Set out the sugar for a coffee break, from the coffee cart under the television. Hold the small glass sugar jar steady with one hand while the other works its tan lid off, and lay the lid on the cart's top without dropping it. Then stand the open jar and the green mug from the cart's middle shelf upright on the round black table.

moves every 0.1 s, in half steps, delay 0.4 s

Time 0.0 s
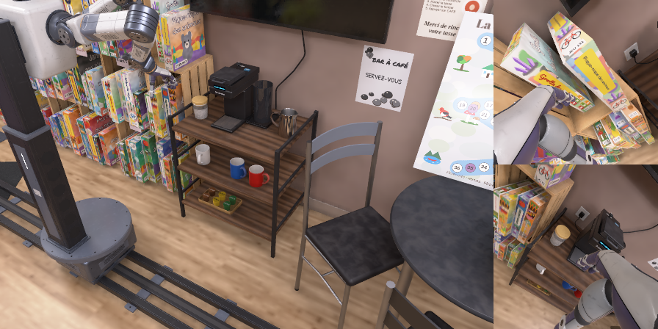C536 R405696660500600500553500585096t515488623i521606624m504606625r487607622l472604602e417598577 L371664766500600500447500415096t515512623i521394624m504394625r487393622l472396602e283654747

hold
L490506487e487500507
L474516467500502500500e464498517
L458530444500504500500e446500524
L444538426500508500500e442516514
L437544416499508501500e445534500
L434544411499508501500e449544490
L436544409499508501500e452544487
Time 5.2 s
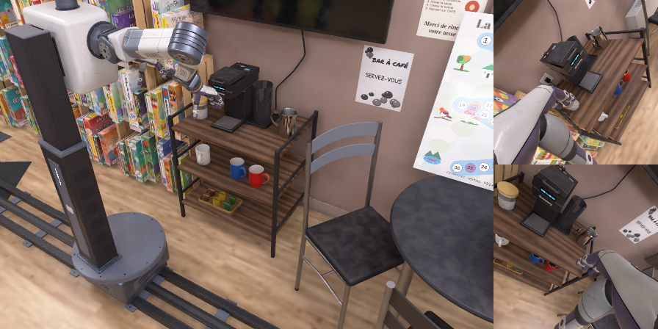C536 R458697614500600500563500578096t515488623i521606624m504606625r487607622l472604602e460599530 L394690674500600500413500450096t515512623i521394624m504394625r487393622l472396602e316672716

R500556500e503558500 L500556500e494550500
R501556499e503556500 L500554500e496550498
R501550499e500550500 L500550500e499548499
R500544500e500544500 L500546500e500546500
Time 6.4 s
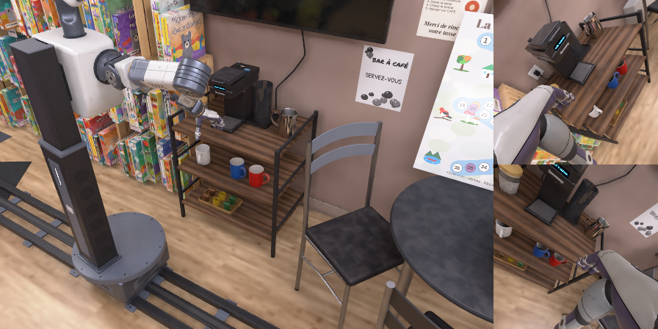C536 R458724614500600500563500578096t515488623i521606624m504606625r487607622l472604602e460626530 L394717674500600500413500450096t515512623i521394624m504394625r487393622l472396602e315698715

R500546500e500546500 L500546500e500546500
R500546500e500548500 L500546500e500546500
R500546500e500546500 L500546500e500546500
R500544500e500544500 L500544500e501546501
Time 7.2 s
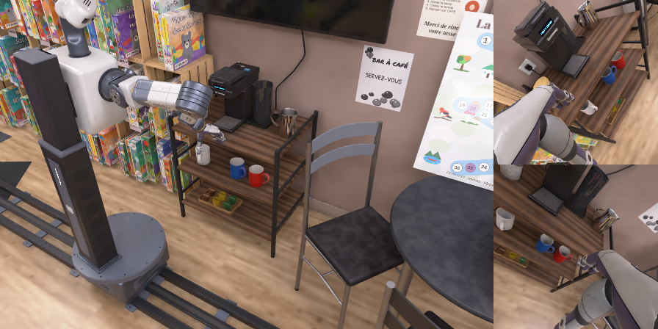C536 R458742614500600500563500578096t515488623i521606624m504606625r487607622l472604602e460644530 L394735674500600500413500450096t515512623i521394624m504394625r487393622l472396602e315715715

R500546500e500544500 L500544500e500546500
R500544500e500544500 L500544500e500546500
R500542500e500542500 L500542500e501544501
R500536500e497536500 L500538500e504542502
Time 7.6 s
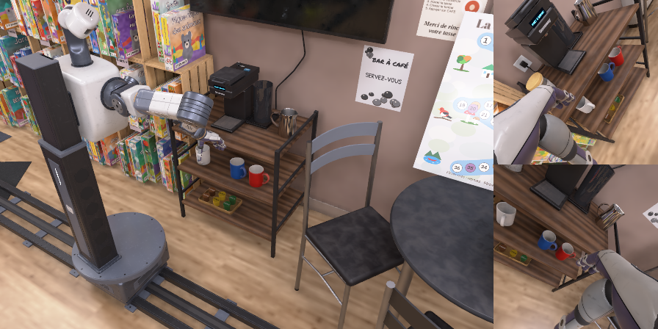C536 R458751614500600500563500578096t515488623i521606624m504606625r487607622l472604602e460653530 L394743674500600500413500450096t515512623i521394624m504394625r487393622l472396602e315724715

R500528500e497526500 L500528500e507536502
R500516500e497516500 L500516500e506524503
hold
hold
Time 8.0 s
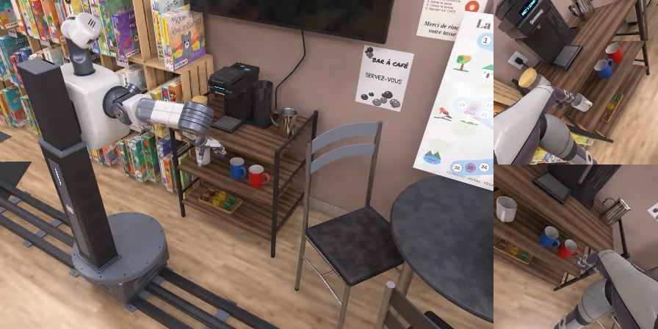C536 R458759614500600500563500578096t515488623i521606624m504606625r487607622l472604602e460661530 L394752674500600500413500450096t515512623i521394624m504394625r487393622l472396602e315733716

hold
hold
R505506517508502506500 L498496507
R508510537517506512500 L497488517500498500500
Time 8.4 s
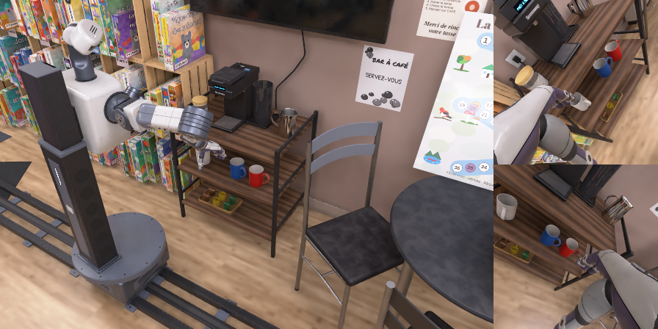C536 R458761614500600500563500578096t515488623i521606624m504606625r487607622l472604602e459663530 L394753674500600500413500450096t515512623i521394624m504394625r487393622l472396602e316736716

R511512558526510516500 L497480525
R510510568532512519500 L496476528500496500500
R505508575533512521500 L494472531500496500500
R499506578533514521500 L492472532500496500500
R497504581535516519500 L492470535500496500500
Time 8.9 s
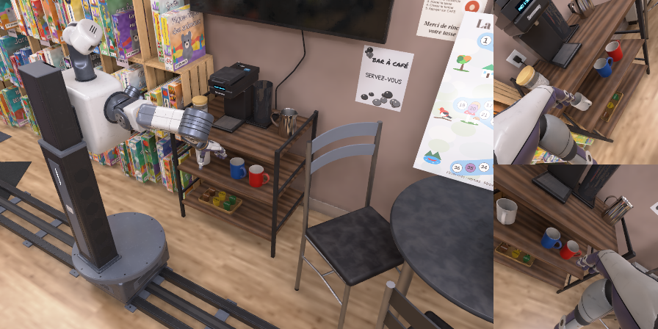C536 R459762619495600507565498576096t515488623i521606624m504606625r487607622l472604602e460669529 L393752676500600500414500449096t515512623i521394624m504394625r487393622l472396602e315734717

R495502582536518518500 L493470534500496500500
R491500586535518516500 L492468532500496500500
R485498589533518518500 L491466534501496501500
R481496590533520518500 L491466537500496500500
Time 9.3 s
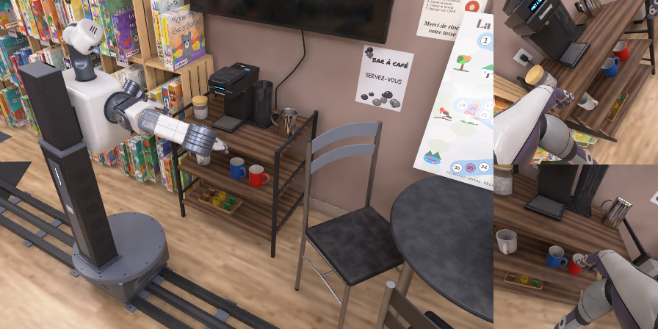C536 R459763634483594529572492569096t515488623i521606624m504606625r487607622l472604602e462685530 L392747682500600500415500447096t515512623i521394624m504394625r487393622l472396602e313731720

R478494593533520518500 L491466539500496500500
R475494596533522518500 L490466542500494500500
R473494597532522516500 L491466539
R472492598532522516500 L491466539500496500500
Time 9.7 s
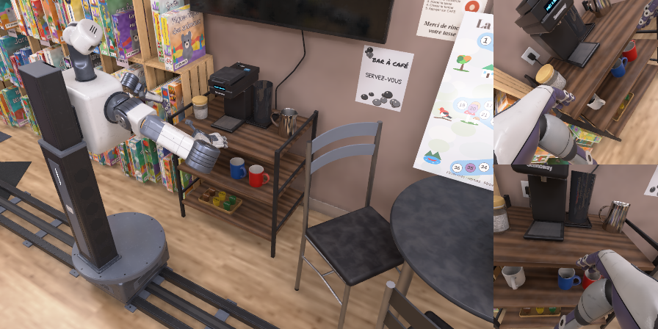C536 R456762652477582552581487557096t515488623i521606624m504606625r487607622l472604602e461705535 L390740688500600500416500445096t515512623i521394624m504394625r487393622l472396602e311727723

R469488601532522516500e437624582 L491464539501496499500
R465484605532522516500e428616593 L489464541501494499500e480468516
R463484607532522516500e418608603 L489466541e473458521
R463486609533522518500e407598608 L488466542500494500500e468450522
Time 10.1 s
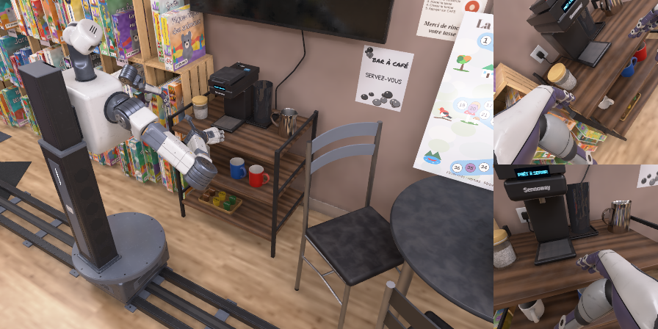C536 R452761671477566571590486542096t515488623i521606624m504606625r487607622l472604602e454731546 L388734696500600500418500443096t515512623i521394624m504394625r487393622l472396602e307723726

R467486611533522518500e401582611 L488464542e470456518
R470490608532520519500e400564612 L486464541500496500500
R473494603529516516500e404548605 L486466538500496497500
R478498584525512515500e417532587 L486472532
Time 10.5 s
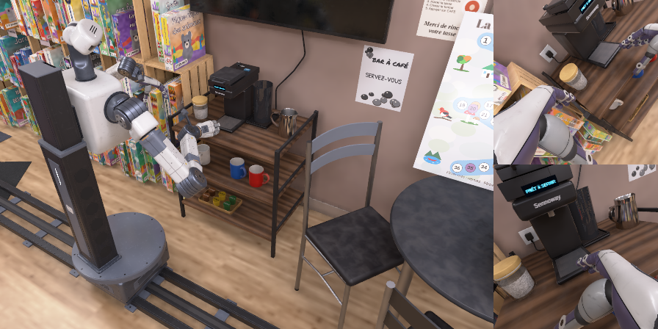C536 R445757692482547587596489526096t515488623i521606624m504606625r487607622l472604602e439752565 L386727704501600501420501440096t515512623i521394624m504394625r487393622l472396602e303715729

R484498562518508510500e439516564 L491480522500496500500
R492498535511506506500e465506536 L495490513500498500500
Re487502515
hold
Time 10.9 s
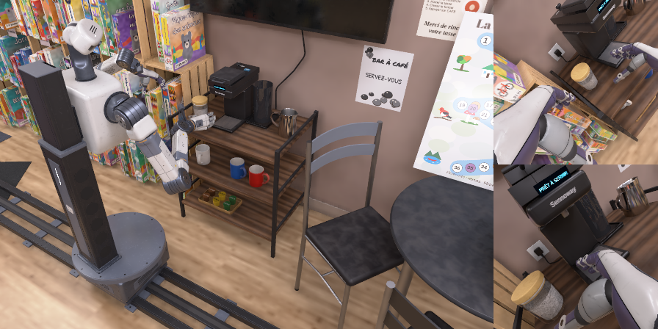C536 R440754713489526596599497513096t515488623i521606624m504606625r487607622l472604602e421762585 L384720712501600501422502438096t515512623i521394624m504394625r487393622l472396602e298710731

hold
hold
R498512524
R497524552
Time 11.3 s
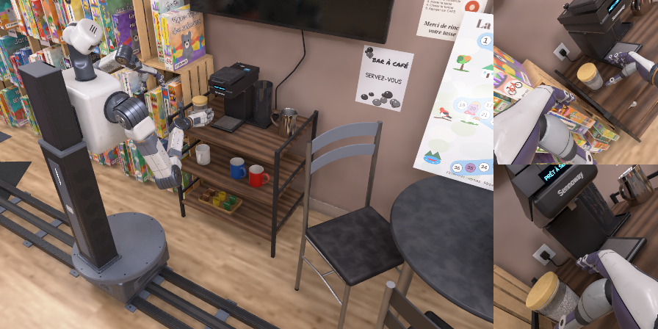C536 R438754719491519598600500509096t515488623i521606624m504606625r487607622l472604602e416763590 L383718714502600501422502437096t515512623i521394624m504394625r487393622l472396602e297709731

R492530579500498500500
R491528586
R489520579
R493514565e491482563
R496506548e506482547
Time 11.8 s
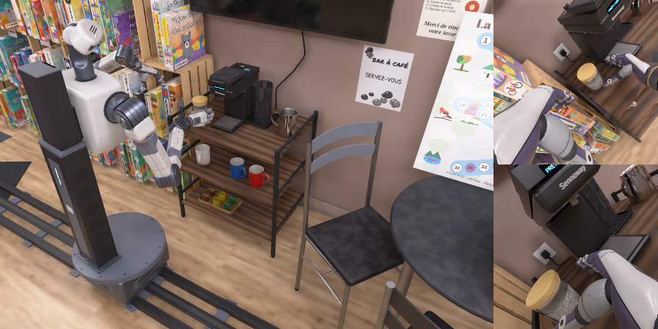C536 R438757725491519598600500509096t515488623i521606624m504606625r487607622l472604602e413762597 L383718714502600501422502437096t515512623i521394624m504394625r487393622l472396602e297709731

R498504532e513486531
R498502516e508492514
Re504498504
L500498500
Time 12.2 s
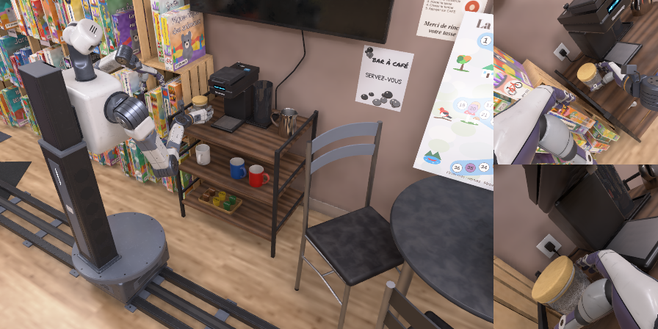C536 R436760741490519598599500510096t515488623i521606624m504606625r487607622l472604602e411759610 L383718714502600501422502437096t515512623i521394624m504394625r487393622l472396602e297709731

hold
hold
Rt500504501m500495500r500495500l500497502
hold
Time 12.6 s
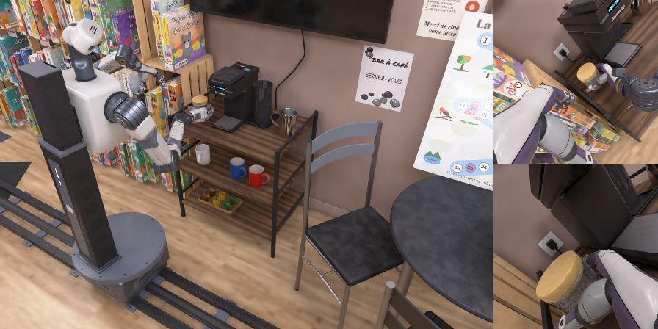C536 R436760743490519598600500510096t515488623i521606624m504606625r487607622l472604602e412758612 L383718714502600501422502437096t515512623i521394624m504394625r487393622l472396602e297709731

Rm500495500r500495500l500497502
Rt500507500m500495500r500495500l500496502
Rt500506500m500495500r500495500
Rt500505500m500495500r500495500l500497501
Rt500505500m500495500r500495500
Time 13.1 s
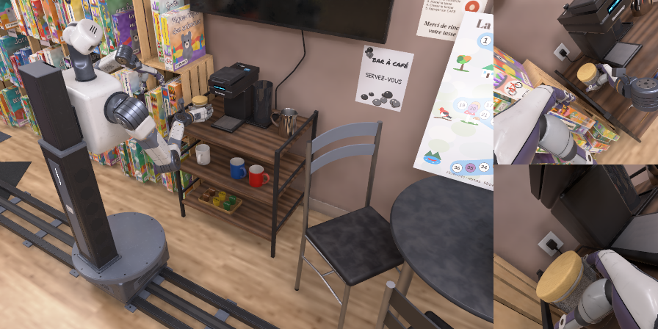C536 R436760743490519598600500510096t515492624i521606624m504601625r488602622l472601604e412758612 L383718714502600501422502437096t515512623i521394624m504394625r487393622l472396602e297709731

Rt500506500m500501500r500499500
Rt500506500m500501500r500501500l501491504
Rt500502500i500499500m500499500r500499500l500491503
Rt500514501i500492503m500494500r500497500l500501500
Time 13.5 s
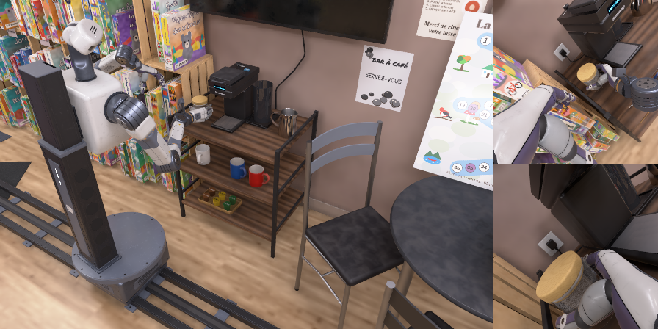C536 R436760743490519598600500510088t515499624i521606624m504597625r488597621l472597606e412758612 L383718714502600501422502437096t515512623i521394624m504394625r487393622l472396602e297709731

Rt501529499i500485504m500490500r500496501l500503499
Rt502540496i499481504m500489500r500496501
Rt502538495m500488500r500494501
Rt502539494i499483503m500487499r500495500l500498501
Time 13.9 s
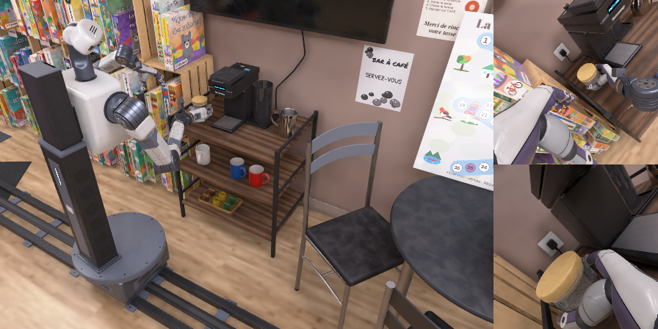C536 R436760743490519598599500510082t515502624i521602625m504596625r488596621l472594608e412758612 L383718714502600501422502437096t515512623i521394624m504394625r487393622l472396602e297709731

R501500501l500498501
Rr500495500
Rr500494500
R501500501499500501500
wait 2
R495482491 L527504496
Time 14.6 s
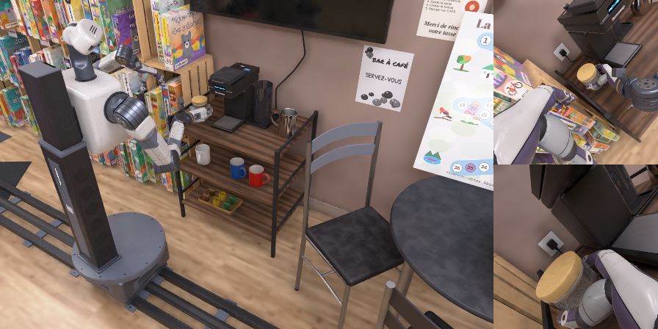C536 R436760743490519598599500510079t515503625i520599626m504595625r487595622l472594607e412758612 L383718714502600501422502437096t515512623i521394624m504394625r487393622l472396602e297709731

R486466477 L554508493501498501500
R472460453500502500500 L580512488
R457468428i501486503r501493501 L587512484501496501500
R441476409501504499500e471528423 L590510484
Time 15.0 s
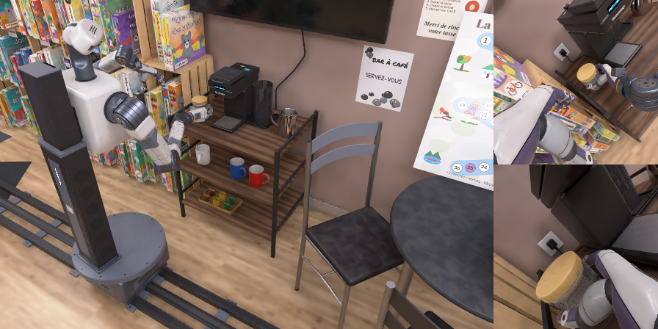C536 R436760742490520598600500510079t514503624i520599626m504595625r487595621l472594607e412758612 L384718714502600501422502437096t515512623i521394624m504394625r487393622l472396602e298709731

R440482405501504499500e467524419 L585508485500498500500
R442486407501504499500e464520418 L578508486499498501500
R446484411501504501500e465516423 L571508485
R455480427t505539495m501488500r501495500 L560508487500498500500
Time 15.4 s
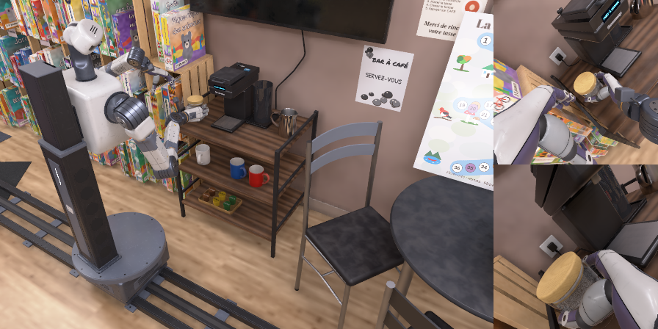C536 R429754730492520598600500508081t514503624i520602626m503595625r487595622l472594607e409763601 L400721712500600501424501435096t515512623i521394624m504394625r487393622l472396602e316711730

R469480447 L546504490
R484486471501500499500 L526502495500498500500
hold
hold
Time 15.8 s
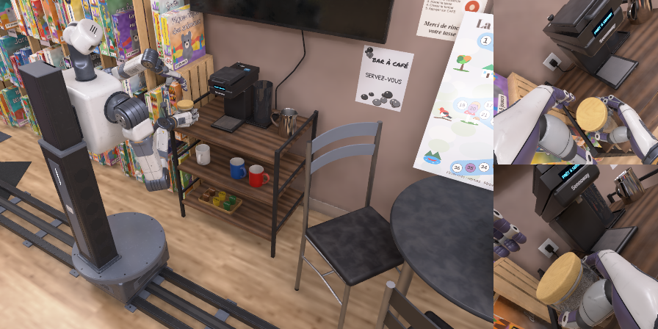C536 R419752713495520598600501505081t513502624i521601626m503595625r487595622l472594607e403766586 L414722709499600500424500435096t515512623i521394624m504394625r487393622l472396602e329710728

hold
hold
Rt506540494r500494501 L497520500500500497500
L494540500
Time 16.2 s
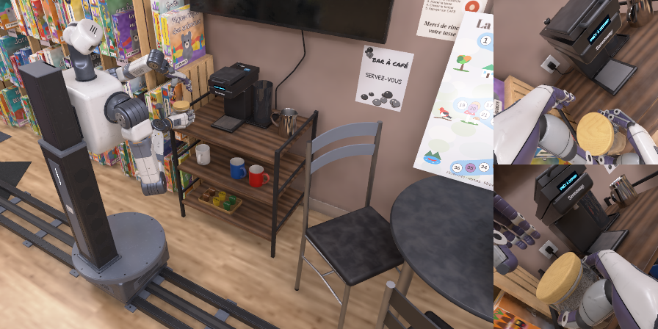C536 R417751710495519598600500505081t514502624i521601626m504595625r487595621l472594607e401766583 L418723709499600500425499434096t515512623i521394624m504394625r487393622l472396602e333710727

L494558500
L496556498
L497552500
L499542499e483516497
L499532499e487510498
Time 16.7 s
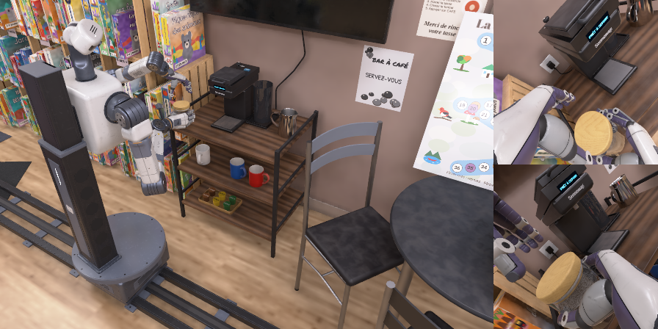C536 R417750710495519598600500505081t515502624i521601626m504595625r487595622l472594607e401766583 L417727709500600500425500434096t515512623i521394624m504394625r487393622l472396602e330714726

L499522499
hold
hold
hold
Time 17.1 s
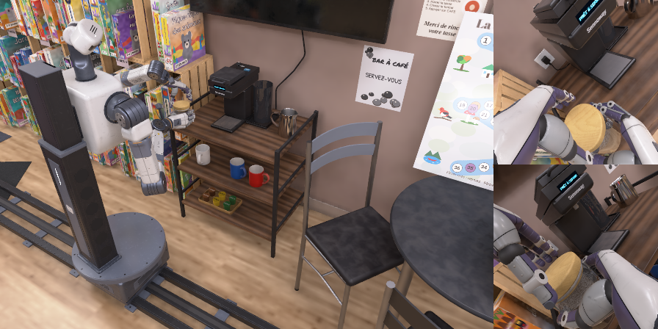C536 R417750710495519598600500505081t515502624i521601626m504595625r487594622l472594607e401766583 L417737709500600500425500434096t515512623i521394624m504394625r487393622l472396602e327718725

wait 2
Lt500496501i500505501m500505500r500505500l500503502
hold
Li500507501m500505500r500505500l500503502
Lt500493500i500506500m500505500r500505500l500504502
Lt500494500i500505500m500505500r500505500
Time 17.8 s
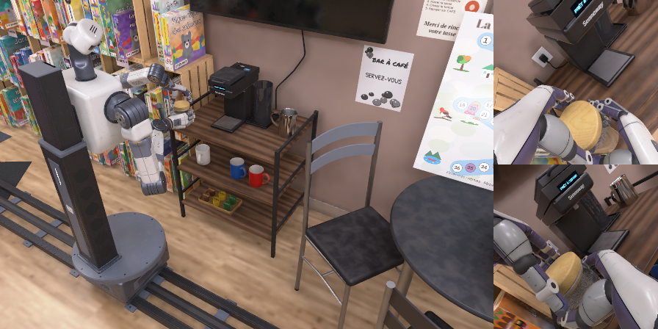C536 R417750710495519598600500505081t515502624i521601626m504595625r487594622l472594607e401766583 L417739709500600500425500434096t515512623i521394624m504394625r487393622l472396602e326718725

Lt500495500i500504500m500505500r500505500l500503501
Lt500495500i500499500m500505500r500505500
Lt500494500m500505500r500505500
Lt500494500m500501500r500505500l501509504
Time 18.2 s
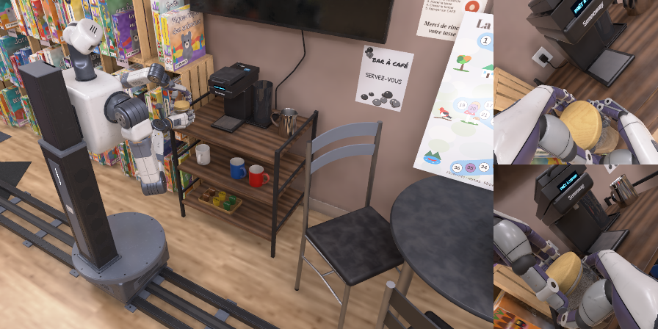C536 R417750710495519598600500505081t515502624i521601626m504595625r487594622l472594607e401766583 L417739709500600500425500434087t515505624i521403625m504401625r488401622l472401605e326718725

Lt500493501i500505501m500502500l501506503
Lt500480500i500512501m500507500
Rt504540494i499485503r501495500 L500500500t501466498i499519501m500511500
Lt502462496i499521501m500513500
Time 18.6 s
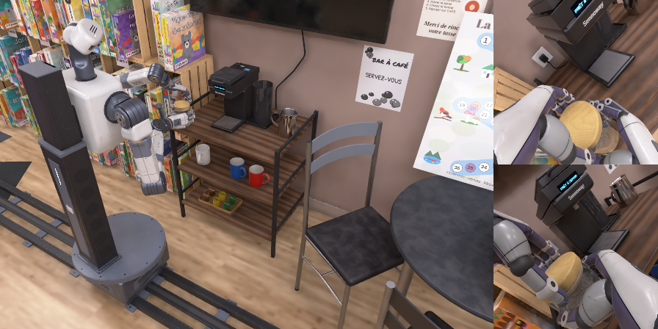C536 R417750710495519598600500505081t515502624i521601626m504595625r487594622l472594607e401766583 L417739709500600500425500434080t515499624i521403625m504405625r488407622l472403606e326718725

Lt502462495m500513499r500502500
Li499521500
hold
Lm501514499
L500498500
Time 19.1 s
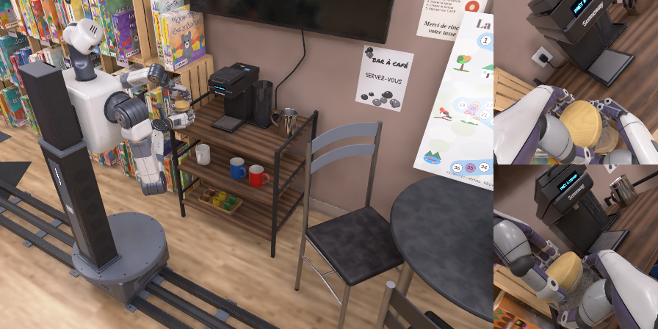C536 R417751710495519598600500505080t515503624i520601626m504595626r487595622l472594607e401766583 L417739709500600500425500434076t515496625i521404625m504405625r488410622l473409608e326718725

L500490500
L500480497
L500472497
L500472497
L499474499
L499474499
hold
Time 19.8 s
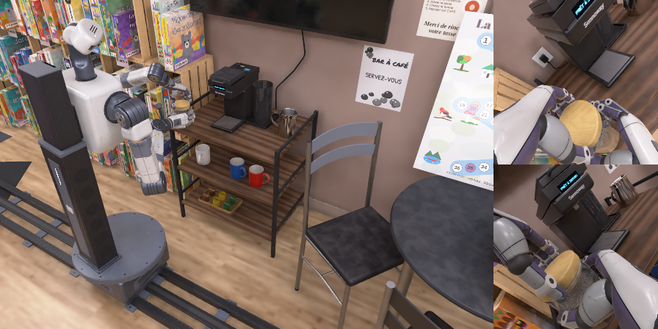C536 R417750710495519598600500505080t515503624i520601626m504595626r487595622l472594607e401766583 L417737709500600500425500434076t515496625i521404625m504405625r488410622l473409608e327717725

Rt503539494i501485503 L500492500
hold
hold
R506496489500502500500 L504490502500496500500
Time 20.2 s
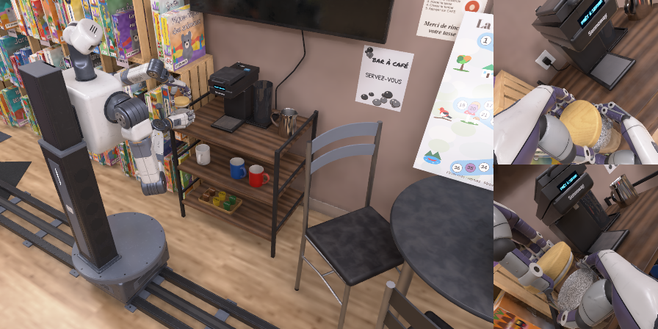C536 R417750710495519598600500505080t515503624i520601626m504595626r487595622l472594607e401766583 L417732709500600500425500434076t515496625i521404625m504405625r488410622l473409608e328715726

R516494474500504500500 L508484506500494500500
R535492447500510500500e510500458 L517498512500490500500
R551490426500514500500e514498440 L521522519500486500500
R565490408499518499500e515494425 L526540522500484500500
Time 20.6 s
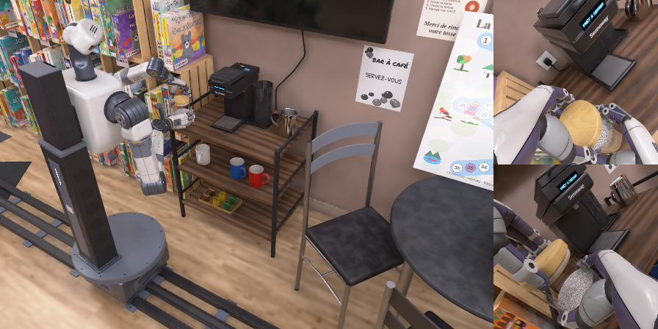C536 R417750709495519598600500505080t515503624i520600626m504595626r487595622l472594607e401766583 L417731709500600500425500434076t515496625i521404625m504405625r488410622l473409608e329715726

R569488401500518500500e515490420 L526548522500482500500
R573484400500520500500e515486420 L528550518501482499500
R573480403500520500500e516482424 L527550513501484499500
R575478404500520500500e517476425 L522550512501486499500
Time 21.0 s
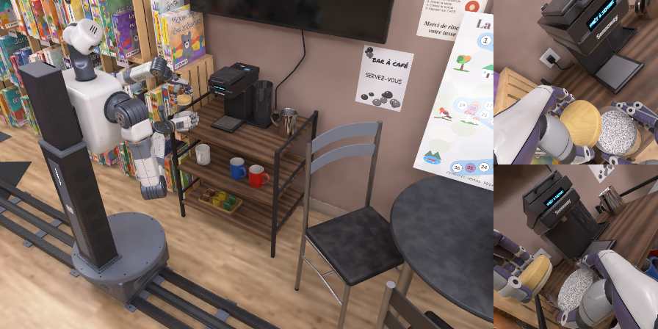C536 R426749697503519598600500497080t515503624i520600626m504595626r487595622l472594607e403766572 L421734712500600500431500428076t515496625i521404625m504405625r488410622l473409608e332715725

R575478404500518500500e519474424 L517550512500488500500
R575476404500518500500e520470426 L515554507500488500500
R576476406500520500500e522468427 L514560506500490500500
R572476413500518500500e521466435 L511564503500492500500
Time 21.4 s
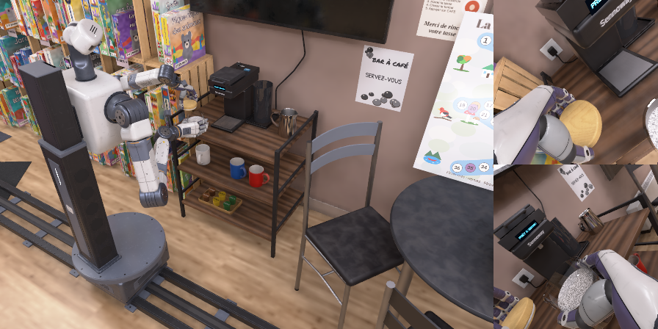C536 R441746678516520597599500484080t515503624i520600626m504595626r487595622l472594607e407762557 L426744715500600500439500420076t515496625i521404625m504405625r488410622l473409608e335719722

R567476422500516500500e520468445 L508564503500494500500
R557476435501514499500e517470454 L507560502501494499500
R547478447501512499500e514474465 L504552502
R535482458499510499500i501487502r501494501e511480473 L501544501
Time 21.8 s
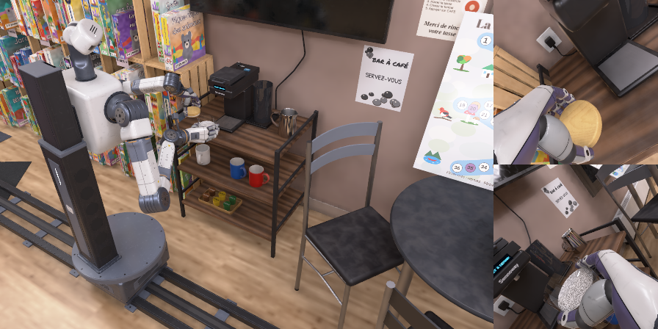C536 R456742660527520594596501472080t515503624i520600626m504595626r487595622l472594607e411756543 L429755717500600500445500417076t515496625i521404625m504405625r488410622l473409608e336723719

R529484467499508499500e509484480 L501538501
R520488475500506500500e507488485 L501532501
R516490482500504500500e506492489 L501524499
Re503496494 L500514500
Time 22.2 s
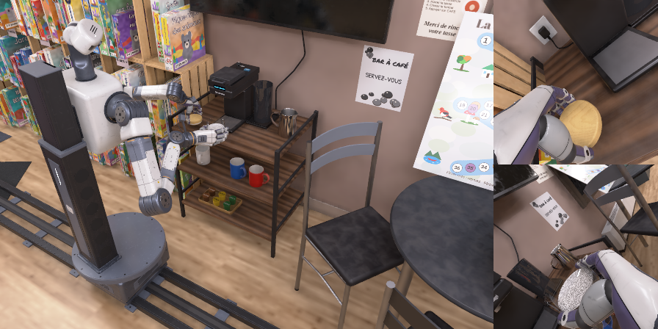C536 R466738649534519592594500465079t515503624i520600626m504595626r487595622l472594607e414750535 L430766717500600500447500415076t515496625i521404625m504405625r488410622l473409608e336728716

hold
hold
hold
R500498500
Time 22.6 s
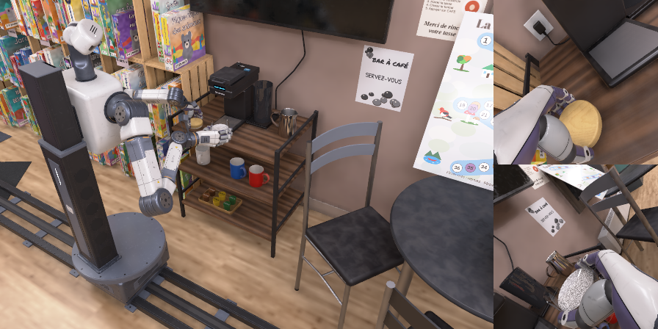C536 R469737645537520591593500462078t515504624i521598626m504596626r487596622l472594607e415748533 L430770717501600501447501415076t515496625i521404625m504405625r488410621l473409608e335729715

Lt501472498i499517501m501510500
Lt500491500i500506501m500504500
L499504501t500501500i500499500m500499500r500499500l500499500
L500502500t500503500i500497500m500497500r500496500l500497499
L499496499t500504500i500495500m500495500r500494500l500495498
L497474497t500514498i500490498m500489500r500487500l500490496
L493450498497500497500i500493499m500491500r500490500
L486440500495498491500m500495500r500492500l499493496e483484519
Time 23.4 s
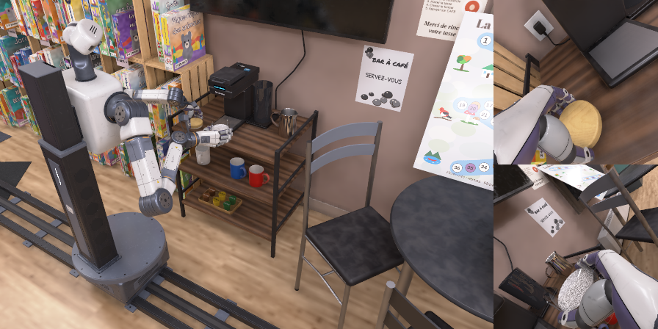C536 R469737645537520591593500462078t515504624i520598626m504596626r487596622l472594607e415748533 L430770717500600501447501415081t515499624i521403625m504403625r488409622l473408608e335729715

L476444501492496483500t500503500r500495500l499494497e463492522
Ri501490502m500486499 L465454501488494473500r500496500e439504520
L455466499485494467500
L451476497483492464500
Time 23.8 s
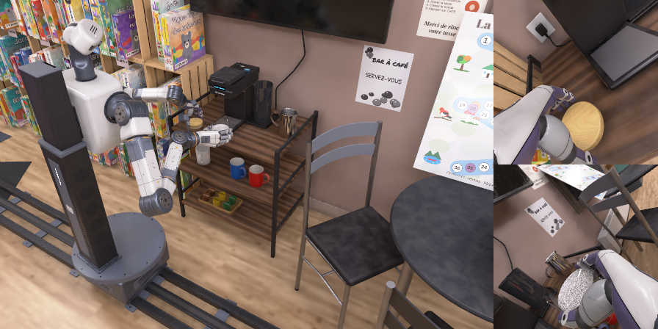C536 R469737645537520591593500462078t515504624i520598626m504596626r487596622l472594607e415748533 L430765717502600500447500415096t515511623i521393624m504394625r487398622l473401605e334727717

L450482500483492464500t500499500
L450484500484492463500
L451488497485492464500
L448490494485490464500
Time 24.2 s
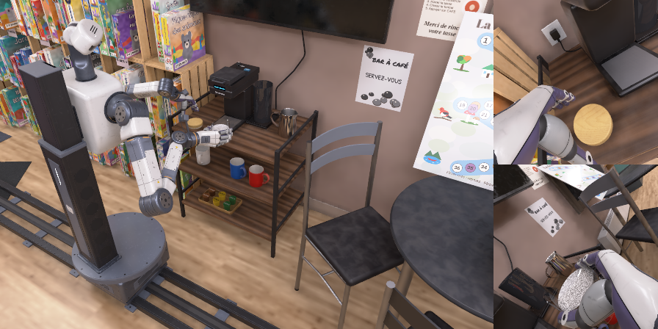C536 R469737645537520591593500462078t515504624i521599626m503596626r487596622l472594607e415748533 L423756716520598492451503413096t515513623i521394624m504394625r487393622l472396602e320730720

L446492496484490463500
L446494496485488461500
L448494494487488463500e403510468
L448494492487486463500e408508464
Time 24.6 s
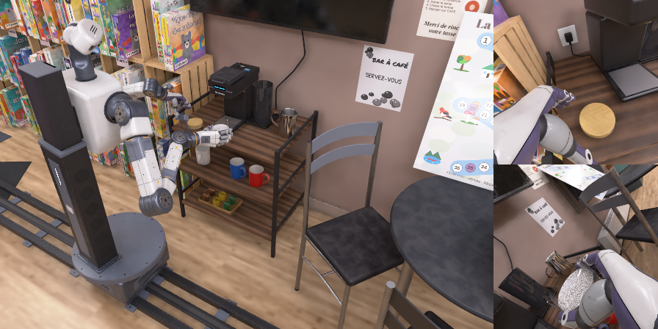C536 R469737645537520591593500462078t515504624i521599626m503596626r487596622l472594607e415748533 L414753716546587484458505410096t515512623i521394624m504394625r487393622l472396602e302734718

L448494492487486463500
Rl499499500 L451494489488486464500
L451492489490484463500
Rl499498501 L451490486490482463500
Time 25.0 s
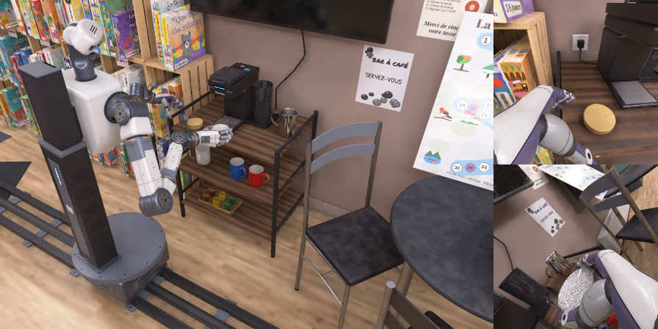C536 R469737645537520591593500463078t515504624i521599626m503596626r487596622l472594607e415748532 L406751715565574481465506406096t515512623i521394624m504394625r487393622l472396602e283737712

Rl499500500 L449492485491482464500
L449490485490480466500
L448490486491478467500e449526400
L451486483491478467500e459528387
